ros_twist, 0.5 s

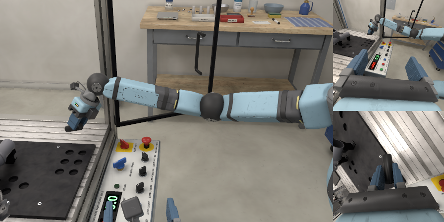R 859 -475 886, 51 14 -85, -44 -81 -39, 23. L 563 58 1056, 18 -98 -7, -98 -17 -5, 94. Camera 510 427 1473, 3 -87 -50, -100 -4 2

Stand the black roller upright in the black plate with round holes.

right_twist: {linear: {x: -0.018, y: 0.049, z: 0.003}, angular: {x: 0.44, y: 0.33, z: -0.48}}
right_gripper: {position: 0.013}
left_twist: {linear: {x: 0.000, y: 0.000, z: 0.000}, angular: {x: 0.00, y: 0.00, z: 0.00}}
left_gripper: {position: 0.094}
